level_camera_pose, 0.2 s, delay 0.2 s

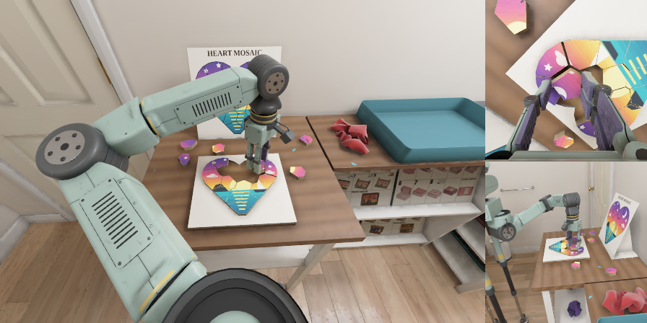R 50 405 395, 0 100 0, -61 0 -79, 43. Base. Head -5 46. Camera 1317, 0 72 70, 100 0 0
R513601349500600500439500421043 B500500500 E500500

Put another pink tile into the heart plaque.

R513602349500600500439500421039 E499500
